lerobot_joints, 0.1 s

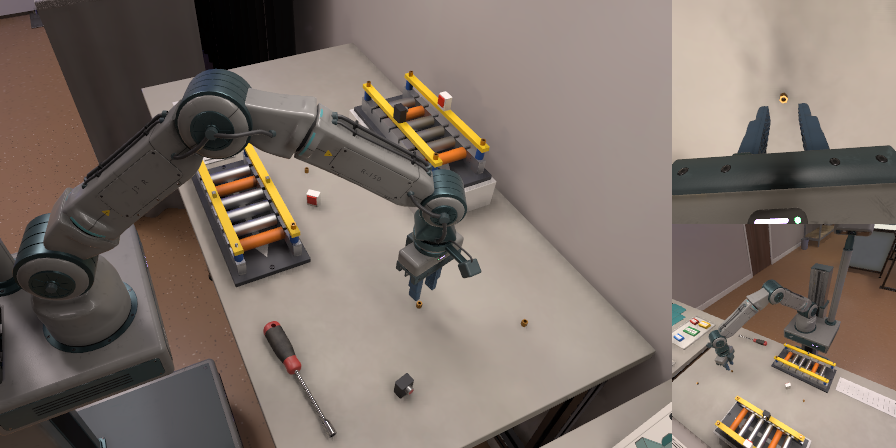R joints 14 44 -12 77 9 60 49, 628 -221 61, 0 0 -100, -97 -23 0, 30. Torso joints 480. Base. Camera 234 -697 843, 29 63 -72, 91 -41 1
{"j1.pos": 14.4, "j2.pos": 44.1, "j3.pos": -11.5, "j4.pos": 76.8, "j5.pos": 9.2, "j6.pos": 60.2, "j7.pos": 49.4, "grip.pos": 27, "t1.pos": 479.8, "forward.pos": 0.0, "left.pos": 0.0, "turn_left.pos": 0.0}

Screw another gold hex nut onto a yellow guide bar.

{"j1.pos": 13.3, "j2.pos": 45.2, "j3.pos": -13.0, "j4.pos": 78.2, "j5.pos": 10.9, "j6.pos": 57.4, "j7.pos": 55.2, "grip.pos": 27, "t1.pos": 479.8, "forward.pos": 0.0, "left.pos": 0.0, "turn_left.pos": 0.0}
